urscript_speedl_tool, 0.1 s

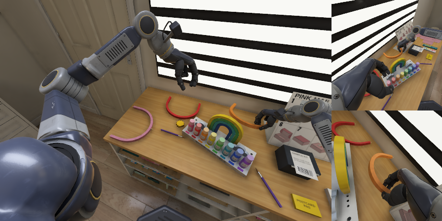R 485 527 396, -11 99 -9, -5 8 100, 9, tips 15 35 123, 24 59 125, 5 58 125, -10 43 56, -22 42 51. L 84 279 405, 22 89 -40, -81 -7 -59, 33, tips 15 -23 124, 23 -71 125, 7 -71 125, -10 -40 66, -21 -39 60. Base. Camera 653, 0 72 70, 100 0 0

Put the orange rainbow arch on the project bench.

speedl(in_tool([-0.013, 0.009, 0.197, -0.24, -0.35, -0.15]), a=5) # right
rq_move(255) # right
set_thumb([0.005, 0.019, -0.011]) # right
set_index([0.000, 0.000, 0.000]) # right
set_middle([0.003, -0.017, -0.006]) # right
set_ring([0.000, 0.000, 0.000]) # right
set_little([0.000, 0.000, 0.000]) # right
speedl(in_tool([-0.083, 0.022, 0.057, -0.57, 0.28, -0.24]), a=5) # left
rq_move(166) # left
set_thumb([0.000, 0.000, 0.000]) # left
set_index([0.000, 0.000, 0.000]) # left
set_middle([0.000, 0.000, 0.000]) # left
set_ring([0.000, 0.000, 0.000]) # left
set_little([0.000, 0.000, 0.000]) # left
set_base([0.000, 0.000, 0.00])
